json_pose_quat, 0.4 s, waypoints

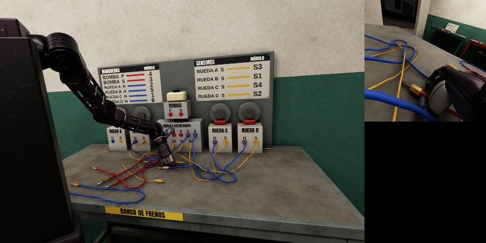R 168 -543 4, -15 -38 -91, -93 36 0, 16, tips 14 19 90, 15 60 91, 5 37 62, -9 34 55, -18 33 50. Base. Camera -688 -199 423, 88 -41 -22, -44 -90 -7
{"arm": {"position": [0.168, -0.543, 0.004], "rotation": [0.171, 0.552, -0.808, 0.118], "gripper": 0.016, "thumb": [0.014, 0.019, 0.090], "index": [0.015, 0.060, 0.091], "middle": [0.005, 0.037, 0.062], "ring": [-0.009, 0.034, 0.055], "little": [-0.018, 0.033, 0.050]}, "base": [0.000, 0.000, 0.000]}

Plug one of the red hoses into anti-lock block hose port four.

{"arm": {"position": [0.170, -0.543, 0.004], "rotation": [0.170, 0.556, -0.805, 0.119], "gripper": 0.009, "thumb": [0.014, 0.024, 0.090], "index": [0.015, 0.055, 0.091], "ring": [-0.008, 0.034, 0.055]}}
